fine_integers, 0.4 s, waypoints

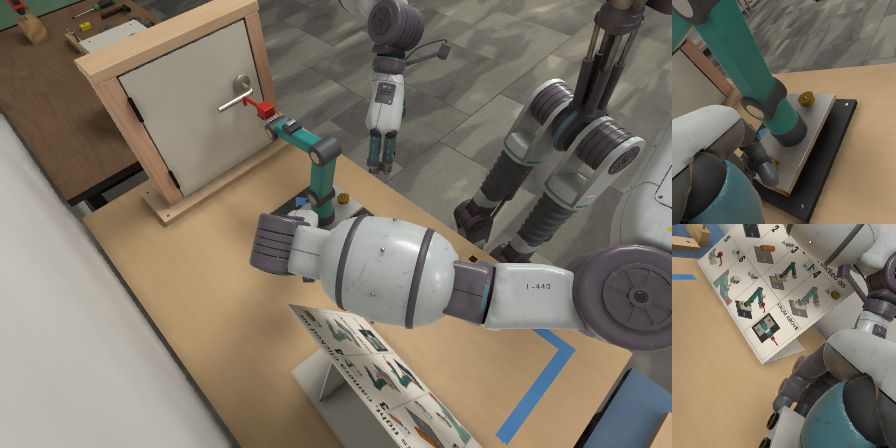R 429 -46 973, 1 -1 -100, 65 76 -1, 50, tips 21 22 153, 34 93 154, 9 93 154. L 657 61 862, 0 0 -100, 33 95 0, 29, tips 25 -24 133, 25 -92 135, 9 -55 93. Base. Camera 736 520 1577, -18 -58 -80, -93 38 -6
42949,-4560,97275,10830,29360,-172,5021,2099,2221,15317,3354,9266,15444,945,9298,15433,65663,6132,86212,5195,30966,55,2854,2451,-2435,13278,2451,-9192,13481,880,-5465,9264,0,0,0

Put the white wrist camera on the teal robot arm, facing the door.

46142,-6504,102896,3715,31174,-23,3522,2261,4622,14819,3237,8026,15240,891,8132,15142,65648,6108,86181,5198,30963,58,2825,2444,-2440,13278,2464,-9269,13501,882,-5388,9221,-15,-4,0
